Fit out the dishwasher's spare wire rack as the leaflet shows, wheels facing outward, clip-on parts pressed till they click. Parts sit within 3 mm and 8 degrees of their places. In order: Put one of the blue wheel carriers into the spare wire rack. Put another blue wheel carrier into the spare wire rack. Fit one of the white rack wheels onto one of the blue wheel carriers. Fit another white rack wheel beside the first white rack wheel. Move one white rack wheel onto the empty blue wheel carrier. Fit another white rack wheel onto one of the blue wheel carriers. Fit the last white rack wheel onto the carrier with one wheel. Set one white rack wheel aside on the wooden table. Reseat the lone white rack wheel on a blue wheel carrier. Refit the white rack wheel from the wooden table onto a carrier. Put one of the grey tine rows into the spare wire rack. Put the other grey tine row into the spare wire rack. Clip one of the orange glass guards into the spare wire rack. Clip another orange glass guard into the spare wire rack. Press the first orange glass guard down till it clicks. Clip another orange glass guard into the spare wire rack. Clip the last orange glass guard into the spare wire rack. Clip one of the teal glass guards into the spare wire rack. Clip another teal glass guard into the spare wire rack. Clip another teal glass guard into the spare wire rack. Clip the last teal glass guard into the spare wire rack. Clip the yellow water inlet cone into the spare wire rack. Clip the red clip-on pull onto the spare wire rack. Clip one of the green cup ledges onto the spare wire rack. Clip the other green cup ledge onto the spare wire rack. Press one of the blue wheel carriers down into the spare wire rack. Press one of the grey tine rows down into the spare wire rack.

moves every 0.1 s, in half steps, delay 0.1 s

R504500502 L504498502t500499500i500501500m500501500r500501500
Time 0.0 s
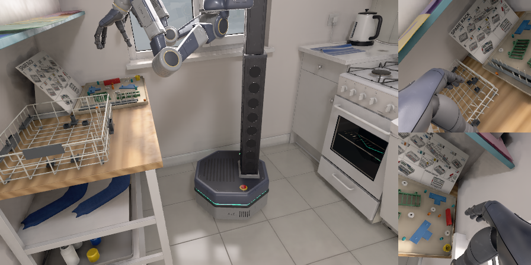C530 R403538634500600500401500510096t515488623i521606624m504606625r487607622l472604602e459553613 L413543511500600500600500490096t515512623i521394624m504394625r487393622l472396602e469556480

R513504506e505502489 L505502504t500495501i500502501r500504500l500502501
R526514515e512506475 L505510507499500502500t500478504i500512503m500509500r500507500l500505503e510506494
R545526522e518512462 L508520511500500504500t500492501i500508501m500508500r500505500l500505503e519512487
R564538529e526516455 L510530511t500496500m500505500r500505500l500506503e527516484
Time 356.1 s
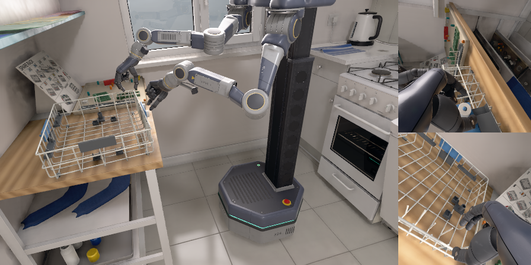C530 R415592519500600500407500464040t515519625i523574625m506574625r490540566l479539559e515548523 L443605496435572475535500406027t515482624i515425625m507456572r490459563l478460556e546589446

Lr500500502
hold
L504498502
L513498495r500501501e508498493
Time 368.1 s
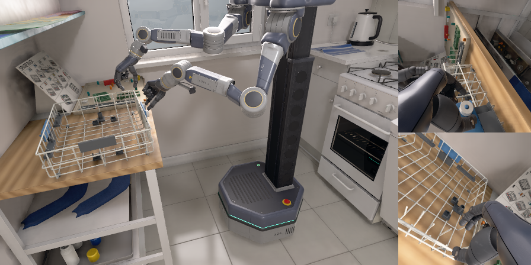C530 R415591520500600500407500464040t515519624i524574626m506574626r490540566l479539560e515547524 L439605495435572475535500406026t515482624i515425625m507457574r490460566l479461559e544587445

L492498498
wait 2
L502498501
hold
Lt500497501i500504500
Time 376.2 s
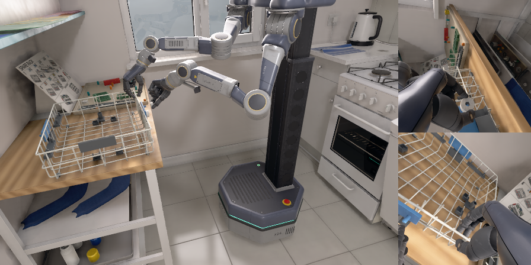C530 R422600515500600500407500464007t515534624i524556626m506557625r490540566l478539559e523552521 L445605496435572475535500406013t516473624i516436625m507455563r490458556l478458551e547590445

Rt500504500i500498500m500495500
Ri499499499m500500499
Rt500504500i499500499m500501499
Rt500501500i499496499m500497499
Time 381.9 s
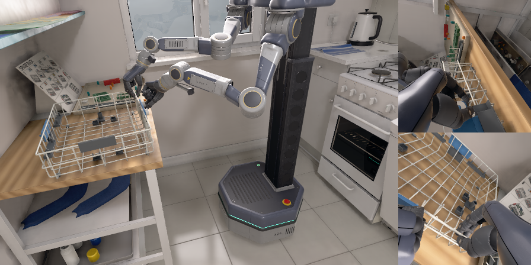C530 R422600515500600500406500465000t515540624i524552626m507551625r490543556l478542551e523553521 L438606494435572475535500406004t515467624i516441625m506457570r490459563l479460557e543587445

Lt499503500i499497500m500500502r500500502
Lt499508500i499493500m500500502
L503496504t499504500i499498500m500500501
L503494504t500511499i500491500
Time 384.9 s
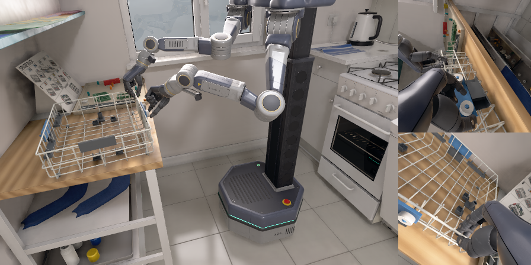C530 R422600515500600500406500465000t516540623i524551626m507551625r490543556l478542551e523553521 L446605476435572475535500407024t515480624i515426625m506457574r490459566l479460559e556588439

L496496500t501493499i501507499m500500498r500500498l500500498
Lt500499500i500502500m500501500r500499500l500501500
Li500499500r500500501
Lm500500502l500500501
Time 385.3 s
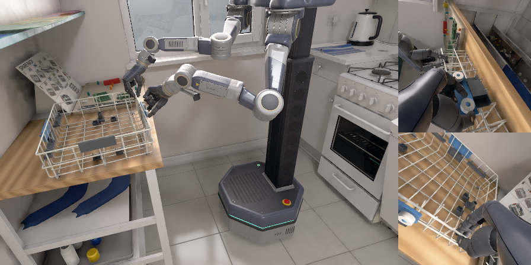C530 R422600515500600500406500465000t516540623i524552626m507551625r490543556l478542551e523553521 L444605475435572475535500406018t515476624i516430625m506457573r490459565l479461559e554587438

Lt500498500i499503500
L502498501t500493500i500507500
Lt500496500i500504500m500500499r500500499
Lt500499500i500502500m500499500r500499500
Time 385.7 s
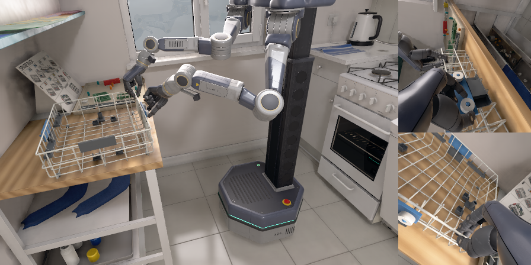C530 R422600515500600500406500465000t516540623i524552626m507551625r490543556l478542551e523553521 L444605475435572475535500406014t515474624i515433625m506457574r490460566l479461559e554587438

Li500502500
Lt500495499i500507498m500500499r500500499l500500499
Lt501490498i501511497m500500497r500500497l501500497
Lt501488498i502512497
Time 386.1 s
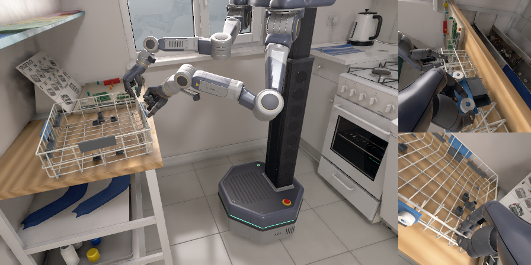C530 R422600515500600500406500465000t516540623i524551626m507551625r490543556l478542551e523553521 L444605475435572475535500406013t515473624i515435625m506456573r490459565l479461559e554587438

Lt501488497m500500497r500500497l501499497
Lm500500497r500500497l500500498
Lm500500497l500500498
Lm500500497r500500497l500500498
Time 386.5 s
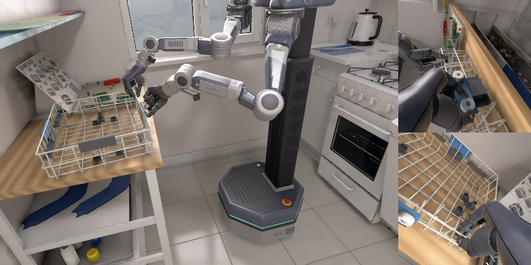C530 R422600515500600500406500465000t516540623i524551626m507551625r490543556l478542551e523553521 L444605475435572475535500407012t515472624i516435625m506456569r490460561l479460555e554587438

hold
Lm500500497r500499497l500499498
hold
Lm500500497r500499498l500499498
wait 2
L503494504m500499499r500499499l500499499
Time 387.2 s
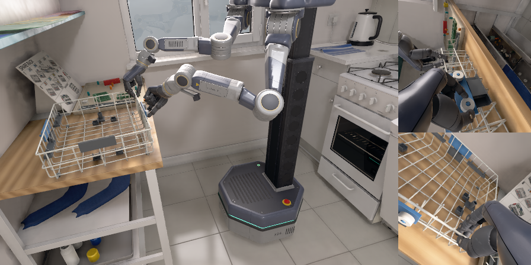C530 R422600515500600500406500465000t516540623i524551626m507551625r490543556l478542551e523553521 L444605475435572475535500406012t515472624i516435625m507456564r490459557l478459551e554587438

L504492502
L502488501
L502486501
L504484502
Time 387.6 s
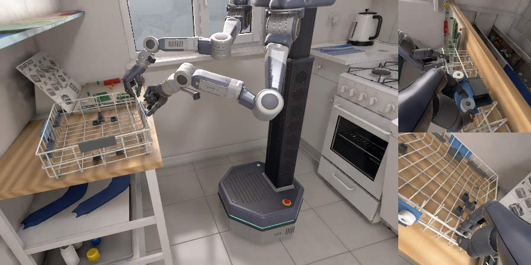C530 R422600515500600500406500465000t516540623i524551626m507551625r490543556l478542551e523553521 L444603475435572475535500406012t515472624i516435625m506455563r490458556l478458551e554587438

L504484502
L503484504
L503484504
L504484502
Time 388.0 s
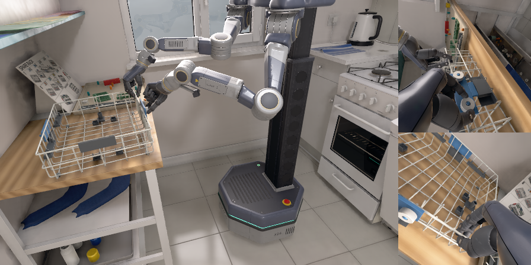C530 R422600515500600500406500465000t516540623i524551626m507551625r490543556l478542551e523553521 L444600475435572475535500406012t515472624i516435625m506455563r490458556l478458551e553586437

L504488502
L503492504
hold
Rt500510497
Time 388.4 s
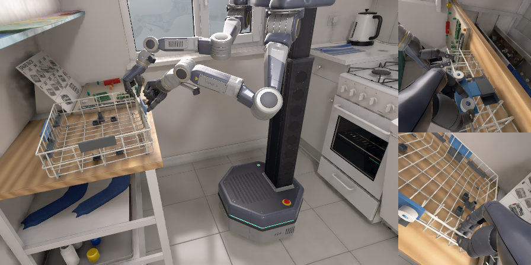C530 R422600515500600500406500465000t516540623i524551626m507551625r490543556l478542551e523553521 L444599475435572475535500406012t515472624i516435625m506455563r490458556l478458551e553585437

hold
L502496501
L502492501
L504486502
L503480504
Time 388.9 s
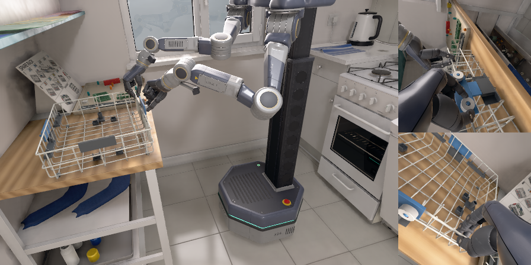C530 R422600515500600500406500465000t515540624i524551626m507551625r490543556l478542551e523553521 L444598474435572475535500406012t515472624i516435625m506455563r490458556l478458551e552585436

L503478504
L503480504
L503480504
L503480504
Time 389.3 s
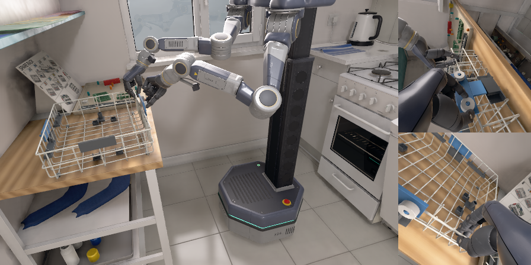C530 R422600515500600500406500465000t515540624i524552626m507551625r490543556l478542551e523553521 L444594474435572475536500407012t515472624i516435625m506455563r490458556l478458551e551583435

L503480504
L503486504
L503490504
hold
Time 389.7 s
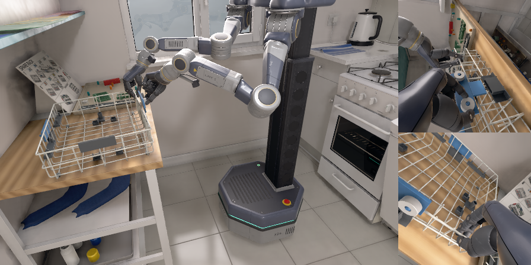C530 R422600515500600500406500465000t515540624i524551626m507551625r490543556l478542551e523553521 L444591475435572475535500406012t515472624i516435625m506455563r490458556l478458551e550582435

hold
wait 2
L503500504499500502500
L503502504500500504500
L504504502501500507500t502489498i501512497r499499499
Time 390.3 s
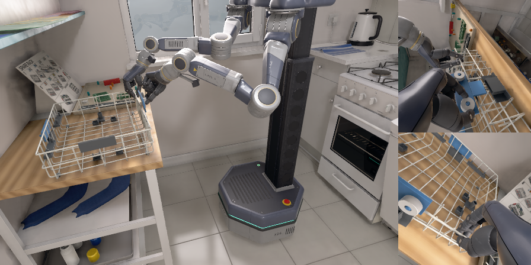C530 R422600515500600500406500465000t515540624i524551626m507551625r490543556l478542551e523553521 L444591475435571475535500406012t515472624i516435625m506455563r490458556l478458551e550582435

L504508502501500507500
L504508502500500509500
L504510502500500509500
L503510504500500509500
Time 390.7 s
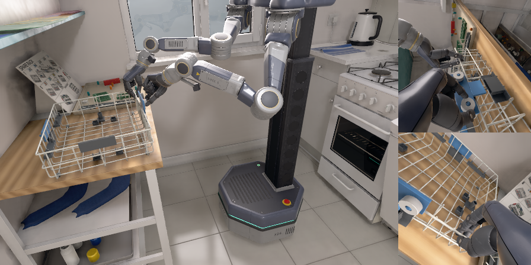C530 R422600515500600500406500465000t515540624i524551626m507551625r490543556l478542551e523553521 L444592474431568476535503406012t516472624i515435625m507455563r489457556l478458551e553585436

L505508504500502509500
L505506504501502507500
L503504504502500505500
hold
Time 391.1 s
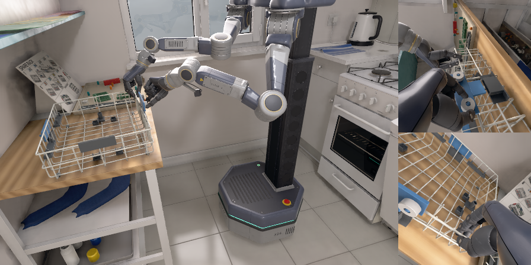C530 R422600515500600500406500465000t515540624i524552626m507551625r490543556l478542551e523553521 L444595475427564477534505406012t516472624i515435625m507455563r489457556l478458551e557588438

hold
hold
L503498504496500498500
L505498504495500497500e492488489
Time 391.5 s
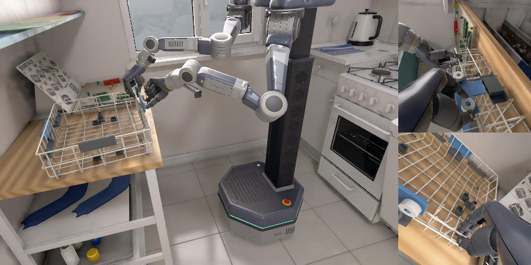C530 R422600515500600500406500465000t515540624i524552626m507551625r490543556l478542551e523553521 L444595475426563477535506406012t516472624i515435625m507455563r489457556l478458551e557589439

L505498504495500497500
L504498502495500497500
L503498504496502498500
hold
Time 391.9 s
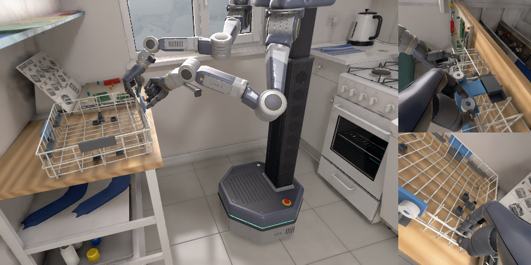C530 R422600515500600500406500465000t515540624i524552626m507551625r490543556l478542551e523553521 L445595475427564474535502406012t516472624i515435625m507455563r489457556l478458551e556587437

hold
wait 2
L501498503
L501502503
L503502504
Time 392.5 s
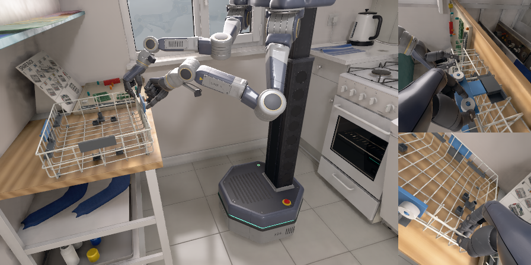C530 R422600515500600500406500465000t515540624i524552626m507551625r490543556l478542551e523553521 L444595475427564474534501406012t516472624i515435625m507455563r489457556l478458551e556587437

L503502504
L503502504
L503504504
L503502504
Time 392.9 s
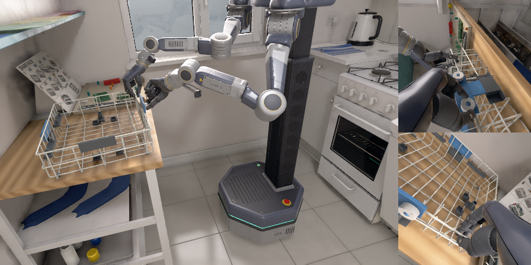C530 R422600515500600500406500465000t515540624i524552626m507551625r490543556l478542551e523553521 L444597475427564474534501406012t516472624i515435625m507455563r489457556l478458551e556587437

hold
L503498504
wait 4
Lt500488497
L503496504
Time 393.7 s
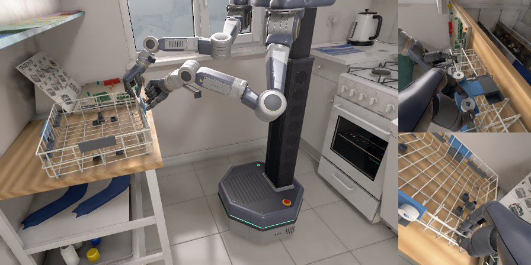C530 R422600515500600500406500465000t515540624i524551626m507551625r490543556l478542551e523553521 L444597475427564474534501406012t516472624i515435625m507455563r489457556l478458551e556588438

hold
hold
hold
L501502503
L501508503
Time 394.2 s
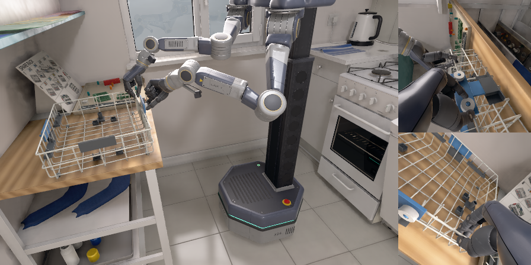C530 R422600515500600500406500465000t515540624i524551626m507551625r490543556l478542551e523553521 L444597475427564475534501406012t515472624i515435625m507455563r489457556l478458551e556588438

L501512503
L503512504
L503514504
L504514502
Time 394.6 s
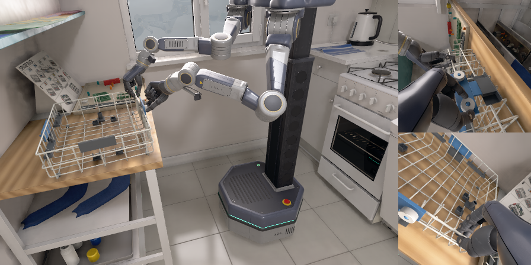C530 R422600515500600500406500465000t515540624i524551626m507551625r490543556l478542551e523553521 L444599475427564474534501406012t514472624i515435625m507455563r489457556l478458551e557589439

L504514502
L503512504
L503508504
L503506504
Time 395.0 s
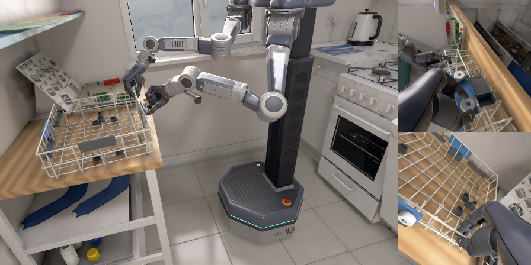C530 R422600515500600500406500465000t515540624i524551626m507551625r490543556l478542551e523553521 L444603475427564474534501406012t514472624i515435625m507455563r489457556l478458551e558590440

Lt502489497
hold
hold
Rt500505498i499495498m499498499 L503500504t501494499i501506499
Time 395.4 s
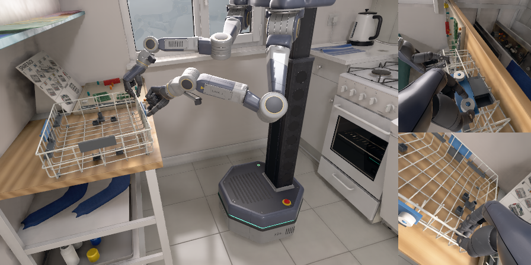C530 R422600515500600500406500465000t515540624i524551626m507551625r490543556l478542551e523553521 L444604475427564474534501406012t515472624i515435625m507455563r489457556l478458551e559590440

Rt500499500i500499500m500499500 Lt499500500i500499500
Rt500498500i500502500m500501500 L502500501t500501500i500498500
R503494504t500498500i500502500m500503500 L504500502t500502500i500497500
R504488502t500497500i500503499m500504499 L513500506t500503500i500496500
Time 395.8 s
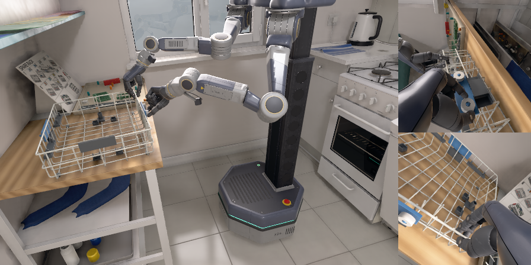C530 R422600515500600500406500465000t515538624i525553626m507552626r490543556l478542551e523553521 L444604475427564475534501406015t515474624i515434626m507455563r489457556l478458551e559590440

R504480502t500492500i499510499m500510499r500499502l500499501 L522500510t500508500i500492500m500501503r500501502l500501501
Rt500485500i500517499m500517498r501497503l501498505 L516498508t500508500i500492500m500501507r501503503l501503503
Rt500489500i499515499m500514499r500499505l500499503 L507498503m500502507r500502506l500501504
Rt500494500i499507500m500507500r500499503l501498505 Lm500500506r500501504l500501503
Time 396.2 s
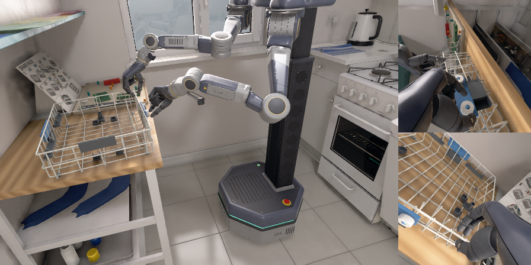C530 R423597515500600500406500465018t515530624i524563625m507563625r490542558l478541553e523551521 L447605476427564475534501406025t515481624i515426626m507456566r490459557l478459552e561592441

Ri499500500m500500501r500501505l501499504 Lm500500505l501501506
R501498503 Lr500500502
Rl500500502 Lr500500502
R503492499r500500502 L509496500499498497500r500500502
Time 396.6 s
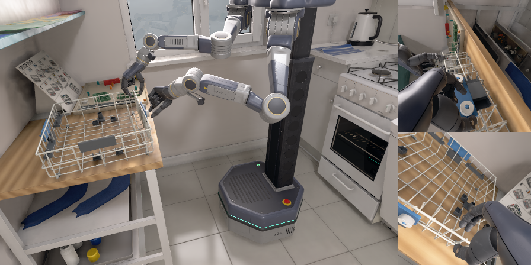C530 R422597515500600500407500464030t515524624i523570625m507570625r490541563l479539558e523552521 L447605476427564475534501406028t514483624i515424626m507457573r490460562l479461558e561592441

R505482494l500500501 L521496497501498494500r500500502l500500501
R510476483t500499500i500501500m499501500r500499501 L536494491503498488500r500500502
R517476470r500499501 L548492483505498485500r500500502
R520484459 L553490472503498488500
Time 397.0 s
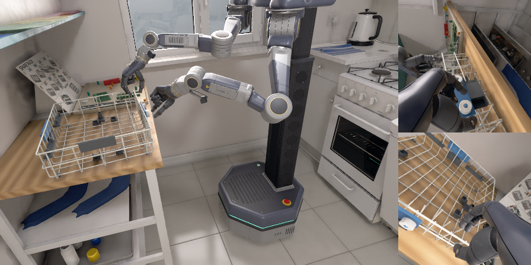C530 R423594513500600500406500465030t515524624i523570625m507570625r490541565l479539559e524550520 L452604475431568474535500406028t514483624i515424626m506457574r490460565l479461560e563592441

R523494453e520494492 L552492465
R525500452 L548494461
R526500450 L547494458
R526498450 L541494462e538498494
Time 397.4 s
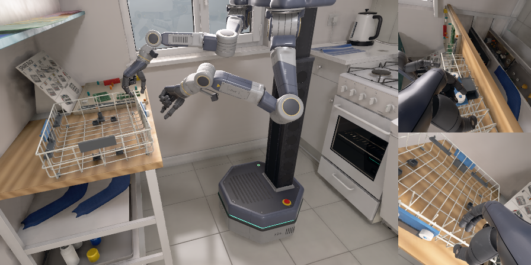C530 R428593503500600500407500465032t515523624i523571625m506570625r490540566l479539559e528549518 L463603467435571475536500407028t515483624i515424626m506457574r490460566l479461560e572593441

R526498450 L532494471e528494493
R525498448 L519496483e515496496
R525502448 Le503498499
R523502453 L502498501
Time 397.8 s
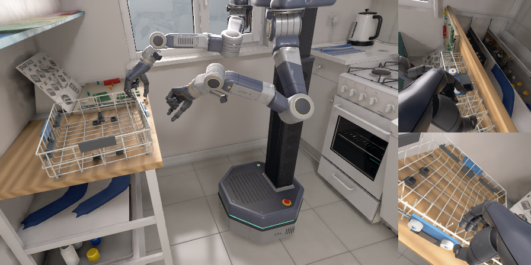C530 R433592491500600500406500465032t515523624i523571625m506570625r490540566l479539559e532550517 L469602460435571475536500407028t514483624i515424626m506457574r490460566l479461560e580593441

R518500467 L502498501
R512498479
hold
hold
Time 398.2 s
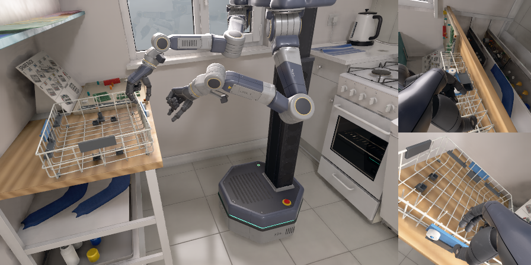C530 R437593483500600500406500465032t515523624i523571625m506570625r490540566l479539559e534550517 L470602460435572475536500407028t514483624i516424626m506457574r490460566l479461560e580593441

hold
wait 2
L499500502
hold
hold
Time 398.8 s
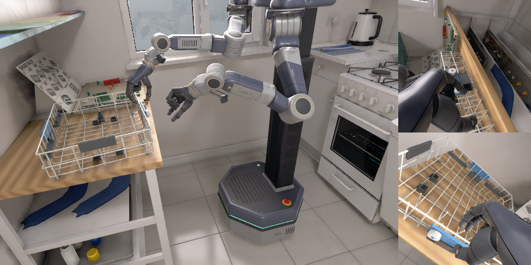C530 R437593483500600500407500465032t515523624i523571625m506570625r490540566l479539559e534550517 L469602460435572475536500407028t514483624i515424626m506457574r490460566l479461560e579593441

hold
R501502503502500496500
R501506503503500493500i500501500m500499500
R499510502504500487500t500504500i500499500m500497499
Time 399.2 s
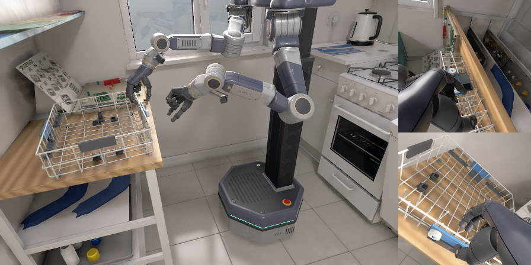C530 R437593483502600501407502465032t515523624i523571625m506570625r490540566l479539559e534550517 L469602460435572475536500407028t514483624i515424626m506457574r490460566l479461560e579593441

R499514502506500483500t500501500i500498500m500499500
R499518502506500483500t500503500i500499500m500498500
R499518502505500485500t500501500i500498500
R502518501t500502500i500499500
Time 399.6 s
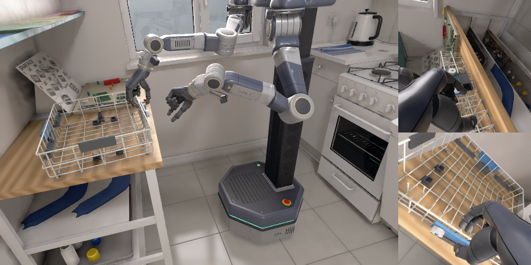C530 R437597483514599506408515465028t515526624i523569625m506568625r490540566l479539559e527548518 L469602460435572475536500407028t514483624i516424626m506457574r490460566l479461560e579593441

R501518503t500507499i500497500m500497499r500500498l500500498 L504498502
R503518504t499500500i500501500m500499500r499500500l500499500
R501512503t500504499i500498499m500497499r500500499l500500499
R501506503t500497501i500499501m500500501r500500501l500500501
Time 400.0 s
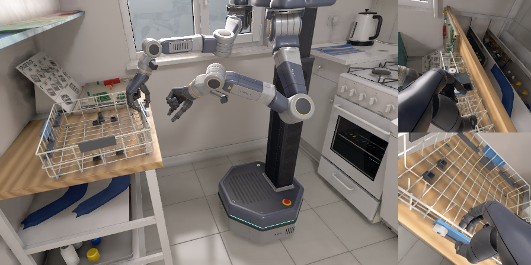C530 R437601483516599506408517465022t515529624i523568625m506566625r490540565l479539559e524549519 L470602460435572475536500407028t514483624i516424626m506457574r490460566l479461560e580593441

Rt500503500i500498500m500499500
Rt501508498i500496499m500497499r500500498l500501498
Rt500498500i500499500m500501500r500500501l500500501
Rt500500501i500497501m500497501r500500501
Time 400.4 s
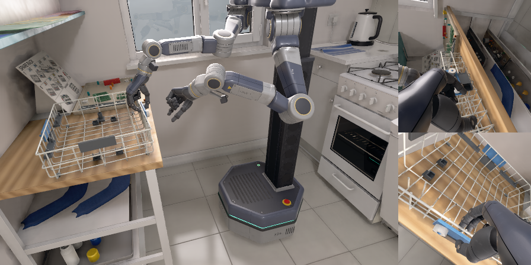C530 R437602483516599506408517465015t516534623i523565625m506564624r490540564l478540558e524550520 L469602460435572475536500407028t514483624i515424626m507457574r490460566l479461560e580593441

Rt499499502m500497501
Ri500495500m500495500
Rt500505500i500499500m500494500
Rt500506500m500495500
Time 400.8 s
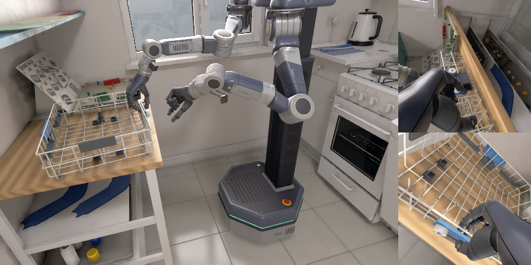C530 R437602483516599506408517465014t515532625i524562626m506560625r490540566l478539560e524550520 L469602460435572475536500407028t514483624i516424626m506457574r490460566l479461560e580593441

Rt500506500m500495500
Rt500505500m500494500 L501498503
Rt500502499i500497499m500499499
Rt501515494i499490497m500493496r500500499l501500498
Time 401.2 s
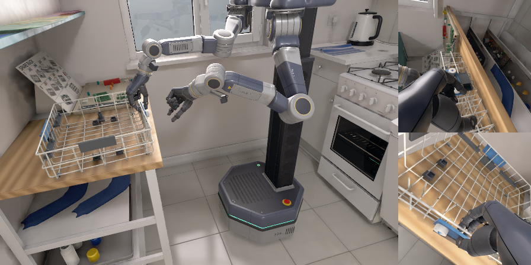C530 R437602483516599506408517465007t515537625i524563626m506556627r490540566l478539560e524550520 L469602460435572475536500407028t514483624i516424626m506457574r490460566l479461560e580593441

Rt503528487i498484494m499487492r500500497l501500497
Rt504532484i497484494m499483491
Rt505533482m499481489r500500497l501500497
Rt505534481m500480488r500500497
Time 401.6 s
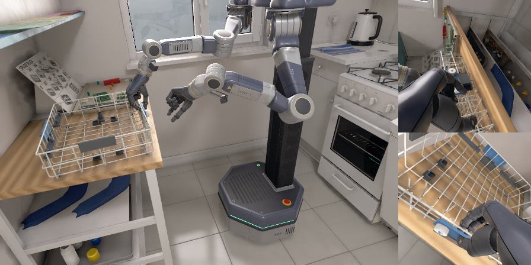C530 R437602483516599506408517465000t515541624i523556624m505556625r490540563l479539557e524550520 L469602460435572475536500407028t514483624i516424626m506457574r490460566l479461560e579593441

Rl501500498
Rr500500497l500500498
hold
Rr500501497l500500498
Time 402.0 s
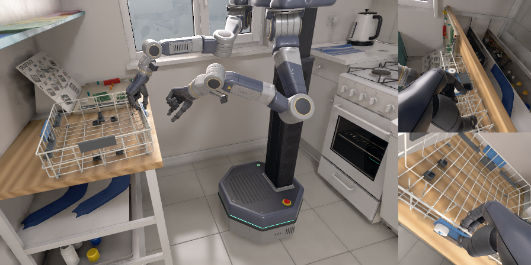C530 R437602483516599506408517465000t515541623i523556624m505556625r490540560l479539554e524550520 L469602460435572475536500407028t514483624i516424626m507457574r490460566l479461560e579593441

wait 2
R503500504r500501498l500501499
R503502504
R503506504e496494500
R501508503r499501499l500501499e493496501
